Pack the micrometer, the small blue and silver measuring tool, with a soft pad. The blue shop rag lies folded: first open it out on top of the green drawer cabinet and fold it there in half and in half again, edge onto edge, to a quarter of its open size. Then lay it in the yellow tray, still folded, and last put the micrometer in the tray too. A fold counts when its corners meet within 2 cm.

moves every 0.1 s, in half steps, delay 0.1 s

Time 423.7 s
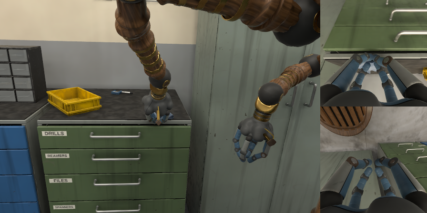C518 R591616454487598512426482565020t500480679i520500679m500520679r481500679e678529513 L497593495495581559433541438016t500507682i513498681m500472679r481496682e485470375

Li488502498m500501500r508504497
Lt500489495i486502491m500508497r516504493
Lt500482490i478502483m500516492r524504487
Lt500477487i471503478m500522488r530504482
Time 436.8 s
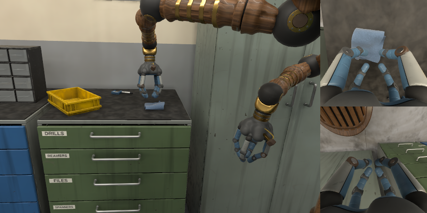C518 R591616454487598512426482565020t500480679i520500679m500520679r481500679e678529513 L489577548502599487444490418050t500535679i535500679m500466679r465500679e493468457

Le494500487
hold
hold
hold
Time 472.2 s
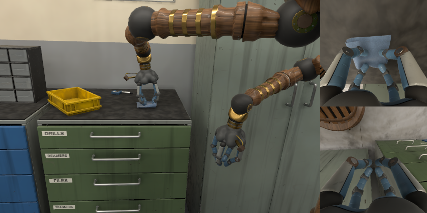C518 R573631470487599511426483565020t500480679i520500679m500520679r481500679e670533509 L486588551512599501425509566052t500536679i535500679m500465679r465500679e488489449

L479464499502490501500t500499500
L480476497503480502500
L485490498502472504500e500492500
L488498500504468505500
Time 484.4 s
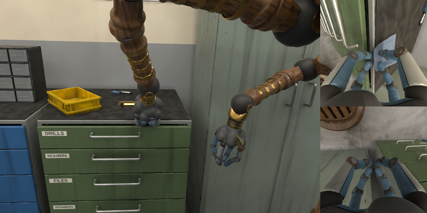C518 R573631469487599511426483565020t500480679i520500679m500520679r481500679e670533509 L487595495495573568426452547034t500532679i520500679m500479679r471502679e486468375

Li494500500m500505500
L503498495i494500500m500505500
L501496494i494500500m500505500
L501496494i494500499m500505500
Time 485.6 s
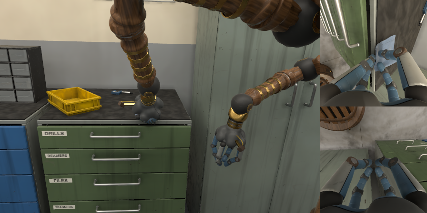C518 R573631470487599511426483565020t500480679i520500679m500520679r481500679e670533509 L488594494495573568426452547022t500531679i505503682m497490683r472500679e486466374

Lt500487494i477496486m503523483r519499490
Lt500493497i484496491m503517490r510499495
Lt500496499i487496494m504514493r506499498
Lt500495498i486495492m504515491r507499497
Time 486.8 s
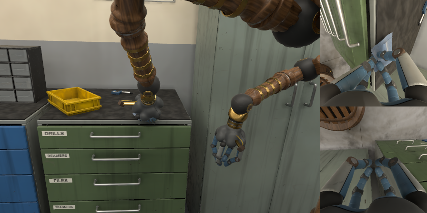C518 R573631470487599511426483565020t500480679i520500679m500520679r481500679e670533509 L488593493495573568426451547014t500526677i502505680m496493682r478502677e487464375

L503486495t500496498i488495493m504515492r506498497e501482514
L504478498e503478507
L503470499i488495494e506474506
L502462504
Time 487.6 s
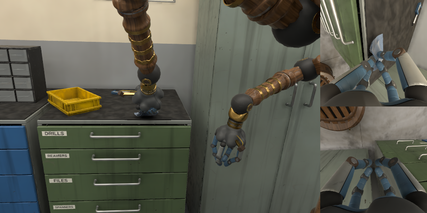C518 R573631470487599511426483565020t500480679i520500679m500520679r481500679e670533509 L488583494495573568426452547015t500527678i502505680m497492682r479502677e489453377

hold
hold
hold
L491472511497496501500
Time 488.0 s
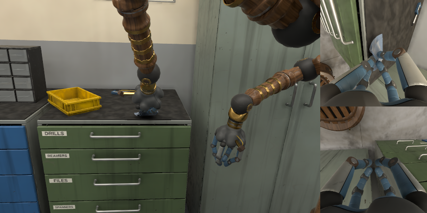C518 R573631469487599511426483565020t500480679i520500679m500520679r481500679e670533509 L488583494495573568426452547015t500527678i502505680m497492682r479502677e489453377

L478446524492492502500
L475436529489490503500t500494497i485495492m503518490r508498496
L476440528492490502500t500493497i483495491m503520489r510498495
L477456519495492501500t500491496i481495489m503523487r513498494e519452542
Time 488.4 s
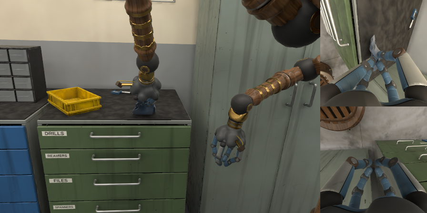C518 R573631470487599511426483565020t500480679i520500679m500520679r481500679e670533509 L482572500491577564424453545015t500527677i502505680m497492682r479502677e494435391

L478472510496494502500t500493497i483495491m503520489r510498495e506480520
L479478508497494501500t500495497i486495492m503518490r508498496e500496507
L480478509497494501500t500496498i488495494m503516492r506498497e499502502
L484478511499496502500e498504499
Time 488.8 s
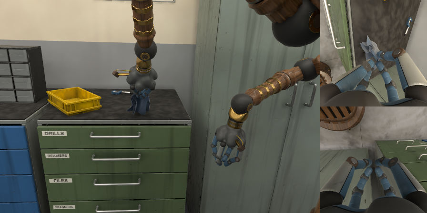C518 R573631469487599511426483565020t500480679i520500679m500520679r481500679e670533509 L477566502487579560422455542015t500527677i501505680m497492682r479502677e496431392

L477476514499494502500e498502503
L460474515497488501500e498502508
L450472516497486501500e497502512
L438468521497484501500e497502517
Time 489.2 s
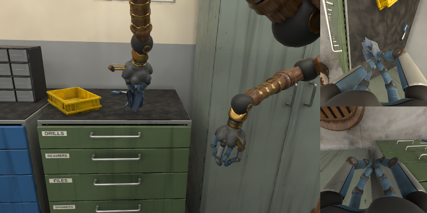C518 R573631470487599511426483565020t500480679i520500679m500520679r481500679e671533509 L469561506483580558419455538015t500527677i501505679m497492683r478501677e496431393

L426462525497480501500e494506522
L418462527497478501500e486520515
L415460528497478501500t500495498i488495493m503518490r508499496e473548498
L415464528497478501500t500493497i485495492m503520489r510499495e463572487
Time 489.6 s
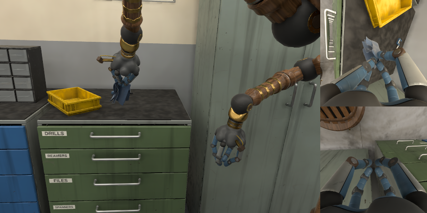C518 R573631470487599511426483565020t500480679i520500679m500520679r481500679e670533509 L451554512474581553414456527015t500527677i501505679m497492683r478501677e493435394

L414468529499480502500t500495498i488495494m503518491r508499496e459586494
L412476533502482504500t500493497i486495492m503520489r510499495e465580511
L412486537506484506500t500492496i483495490m503523487r512499493
L412494540507486507500t500490495i481495488m503525485r514499492
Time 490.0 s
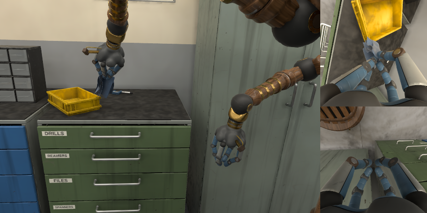C518 R573631469487599511426483565020t500480679i520500679m500520679r481500679e671533509 L431548520467581548412456514015t500526677i500505679m497492683r479501677e486451396

L414496541509486508500t500489495i479495487m503527484r516499491e480546551
L413498538509486508500t500487494i477495485m503530482r518498490e483544558
L413500538509488508500e485548559
L414500541509488508500t500488494e486554564
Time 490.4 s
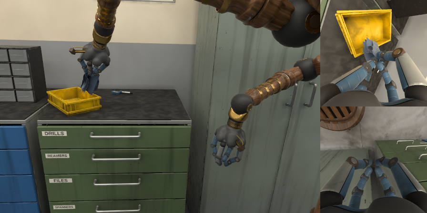C518 R573631470487599511426483565020t500480679i520500679m500520679r481500679e671533509 L411548529460577549412452503014t500525677i499505678m497492683r479501677e483460407

L414498541509488508500e489554571
L414498541509488508500
L413498543508486510500
L434498532506488509500
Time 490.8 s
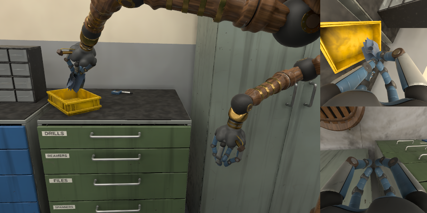C518 R573631469487599511426483565020t500480679i520500679m500520679r481500679e671533509 L393549538454574550414450494013t500525677i499505678m497492683r479501677e481469417

L471496513r519499490
hold
L505492496t500491496i481495489m503527485r516499492
Lt500495498i488495494m503519490r509499496
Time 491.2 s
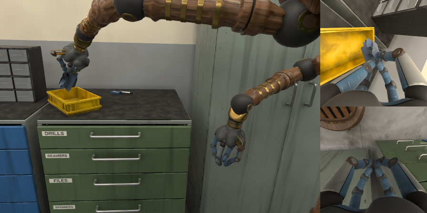C518 R573631470487599511426483565020t500480679i520500679m500520679r481500679e671533509 L384549542450571549416448489013t500525677i499505678m497492683r478501677e481475425

Lt500496499i491495495m503517492r507499497
hold
L503498502
hold
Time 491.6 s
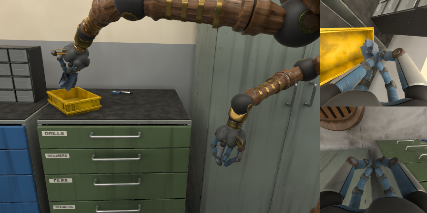C518 R573631470487599511426483565020t500480679i520500679m500520679r481500679e671533509 L384549542449571549416447489015t500527678i500506679m498492683r479501677e482475425

hold
hold
hold
hold
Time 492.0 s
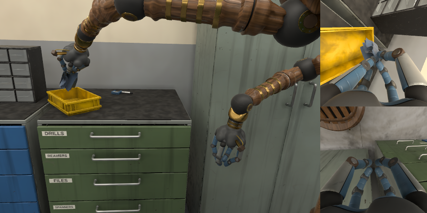C518 R573631470487599511426483565020t500480679i520500679m500520679r481500679e671533509 L384549543449570549416447489015t500527678i500506679m498492683r479501677e482475425

hold
hold
hold
hold
L504496498519474481500e502506515
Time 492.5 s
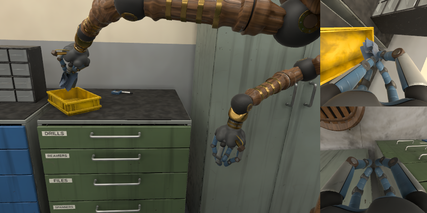C518 R573631470487599511426483565020t500480679i520500679m500520679r481500679e671533509 L384549543449570549416447489015t500527678i500506679m498492683r479501677e482475426

L504496498540446461500
L504496498546436455500t500494497i488494494m502518491r508499496
L505498496545436457500t500492496i485494492m502521489r510499495
L504496498545438457500t500491496i483494490m502523488r512499494e502508513
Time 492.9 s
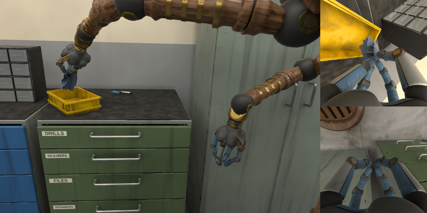C518 R573631470487599511426483565020t500480679i520500679m500520679r481500679e671533509 L384549543449571549422486439014t500526678i500506679m498493683r479501677e482475426

L504496498546438455500t500489495i481494489m502526486r514499493
L504494498546438455500t500488494i478494487m502528484r516499491
L504496498545438457500t500487493i476494485m501530482r518499490e502508513
L504496498545438457500m501530482
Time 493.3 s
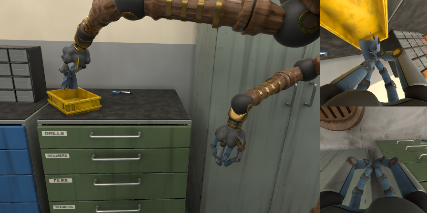C518 R573631470487599511426483565020t500480679i520500679m500520679r481500679e671533509 L384549543449571549463534413013t500526678i500506679m499493682r480500677e482474426

L505496499546436455500t500487493e503508511
L503496495546436455500
L504496498545438457500e502508513
L503496495545438457500
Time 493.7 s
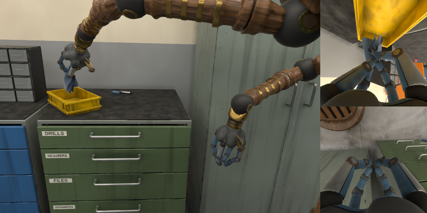C518 R573631470487599511426483565020t500480679i520500679m500520679r481500679e671533509 L384549543449571549522566428013t500526678i500506679m499493682r480500677e482473427

L504494498546438455500e502506513
L504496498546438455500
L504496498545436457500
L504496498545436457500r518501490
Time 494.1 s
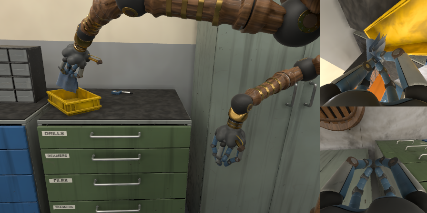C518 R573631470487599511426483565020t500480679i520500679m500520679r481500679e671533509 L384549543449571549571567476013t500525678i500506679m499493682r480499677e482472427

L504496498544442459500e502506513
L505496496527464475500
hold
Lt500489495i480494488m501526485r515501492
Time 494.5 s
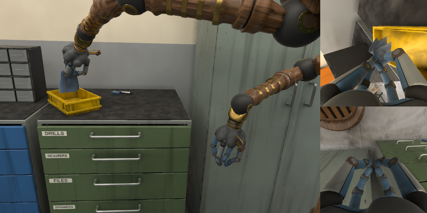C518 R573631470487599511426483565020t500480679i520500679m500520679r481500679e671533509 L384549543450571549584552511013t500525678i500506679m499493682r480499677e483471428

Lt500494497i487494493m501519490r509501496
Lt500495498i489494495m501516492r507501497
L504498498500500500500t500495498i489494495
hold
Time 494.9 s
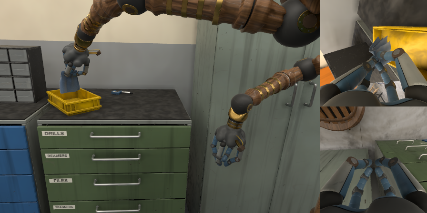C518 R573631470487599511426483565020t500480679i520500679m500520679r481500679e671533509 L384549543450571549584553511014t500527678i500506679m499493683r479500677e483471428

L504496498
hold
hold
hold
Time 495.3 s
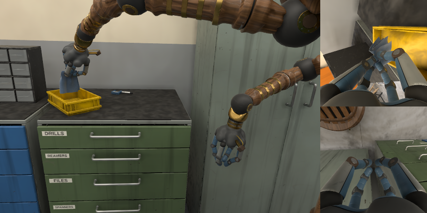C518 R573631470487599511426483565020t500480679i520500679m500520679r481500679e671533509 L384549543450571549584552511015t500527678i501506679m499493683r479500677e483471428

hold
hold
hold
hold
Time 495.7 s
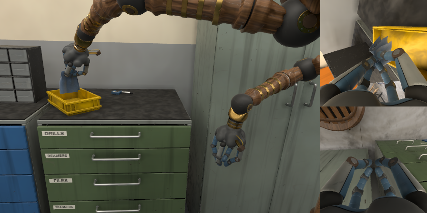C518 R573631470487599511426483565020t500480679i520500679m500520679r481500679e671533509 L384549543450571549584552511015t500527678i501506679m499493683r479500677e483471428

hold
hold
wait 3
L489518510502498501500
L474542524502498504500
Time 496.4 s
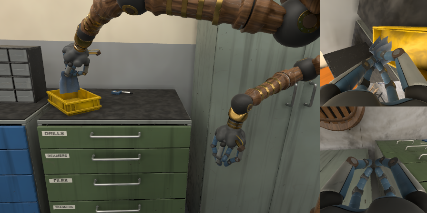C518 R573631469487599511426483565020t500480679i520500679m500520679r481500679e671533509 L383549543449571549584553511015t500527678i501506679m499493683r479500677e483471428

L471554529502498504500t500493497i488494494m501518491r508500496
L475552525504498505500t500492496i485494492m501521489r510500495
L490546508t500490495i483494490m501523487r513500493
L504538493t500489494i481494488m501526485r515500492
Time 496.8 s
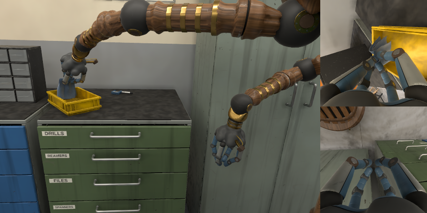C518 R573631470487599511426483565020t500480679i520500679m500520679r481500679e670533509 L377563549448569550583554513014t500526678i500506679m499493682r479500677e484488439

L516530482498500499500t500491495i484494490m501523487r513500493
L525528475495500497500t500495498i490494495m502517492r507500497e499506497
L528528473494500494500
L530526474494500494500t500494498i489494495m502518491r509501496
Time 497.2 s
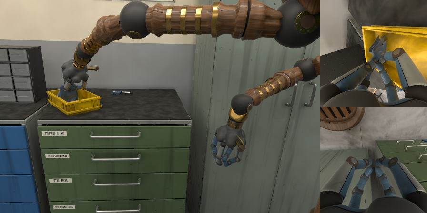C518 R573631469487599511426483565020t500480679i520500679m500520679r481500679e671534509 L381571544449572548584552511015t500526678i499506679m498492683r479499678e483488435

L528524473494500491500t500495498i490494495m502518491r508501496
L527524472492500490500
L528526470488500488500t500493497i488495493m502520490r510501495
L530526474487500487500t500494497i490494494m501517491r507500496
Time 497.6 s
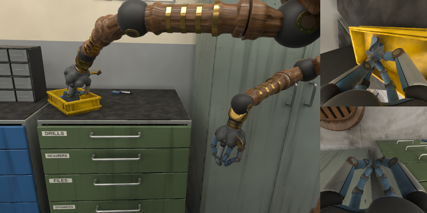C518 R573631470487599511426483565020t500480679i520500679m500520679r481500679e671534509 L386578538454578543588547508015t500526678i500506679m499492683r479500677e482487432

L525526478488500485500i489494494m501518491r508500496
L521526480486500484500t500492496i486494492m501521489r510500495
L517526484486500484500t500494497i488494494m501519490r508500496
L512524488487500487500
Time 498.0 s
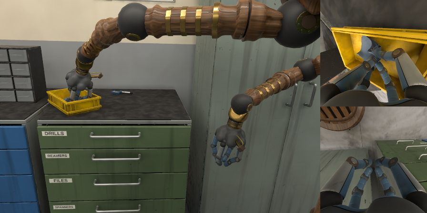C518 R573631469487599511426483565020t500480679i520500679m500520679r481500679e671534509 L391584534464586535593537503014t500526678i500506679m499493683r479500677e483491434

L508514491491498492500i490494495m501517492r507500497
L508502495
L507500497498500499500t500493497i488494493m501519490r510500495
Lt500491496i485494491m501523488r512500494
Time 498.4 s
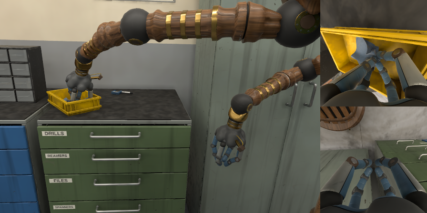C518 R573631469487599511426483565020t500480679i520500679m500520679r480500679e671534509 L392587533467589531594534502015t500526678i500505679m499492683r479500677e483493437

Lt500490495i483495490m501525486r514500493
Lt500489494i480495488m501528484r516500491
Lt500486493i477494485m501531482r519500489
L507500493498500496500
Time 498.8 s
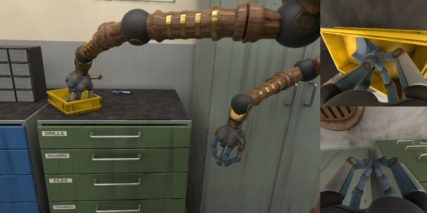C518 R573631469487599511426483565020t500480679i520500679m500520679r481500679e671534509 L392587533467589531594534502013t500526678i499506679m499493682r479500677e484493438

L513500487494500491500
L517502484490500489500e512512533
L516502486491500492500e510508537
L511500490494500494500e511514528
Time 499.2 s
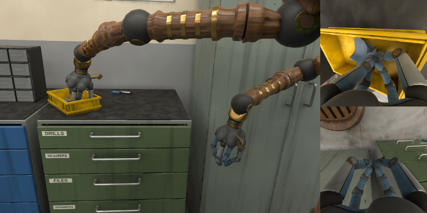C518 R573631470487599511426483565020t500480679i520500679m500520679r481500679e671533509 L394587531473593526596528500013t500526678i499506679m499493682r479500677e484493441

hold
hold
L505500496
hold
hold
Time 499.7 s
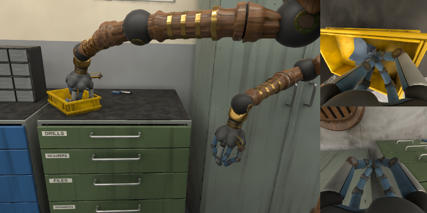C518 R573631469487599511426483565020t500480679i520500679m500520679r481500679e670533509 L394587530475593525597526500013t500526678i499506679m499494682r479500677e485493441

L504498498498500499500t500486493i478496486m501529483r518500490
L504498498497500498500t500490495i489496492m501518489r513500493
L504498498497500498500t500497498i513496502m501494499r501500498
L504496498497500498500t500501500i527496500m501481498r493500501
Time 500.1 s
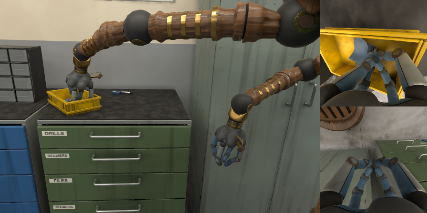C518 R573631470487599511426483565020t500480679i520500679m500520679r481500679e670533509 L394587530476594523597525499014t500527678i500506679m499493682r480500677e485494443

Lt500502500i529496500m500478496r491500502
L502492497t500503501i529495499m500480496r491500503
L503490495t500501501i512497501m500490499r496500502
L506488494i503499501r499500501
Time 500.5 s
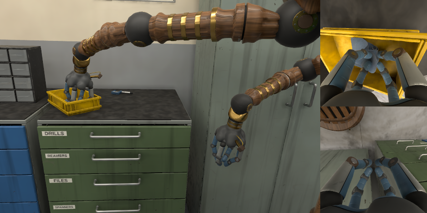C518 R573631470487599511426483565020t500480679i520500679m500520679r481500679e671533509 L394587530477595522597524499036t500528678i529500678m500472678r472500678e486494445

L506476494i501500501m500501500r501500500
L504460493t500495498i495500497m500507497r507500497
L497442489502498501500t500500499i498500500m500501500r501500500
L489430487505500503500t500501501m500499501
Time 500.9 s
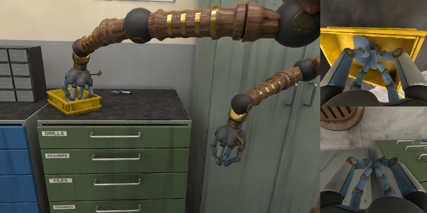C518 R573631470487599511426483565020t500480679i520500679m500520679r481500679e671533509 L394581529476595522597524499032t500526678i529500677m500474677r474500678e485489441

L484424483506500506500t500503501r497500501e496464488
L483428482504500505500
L490452489
hold
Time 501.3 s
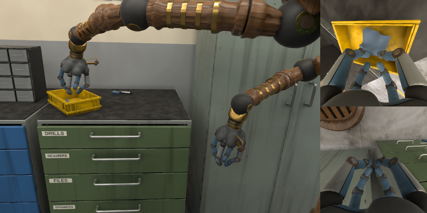C518 R573631469487599511426483565020t500480679i520500679m500520679r481500679e671534509 L390566526473593525596528500037t500528679i528500679m500472679r472500679e483481436

hold
hold
L505496496
hold
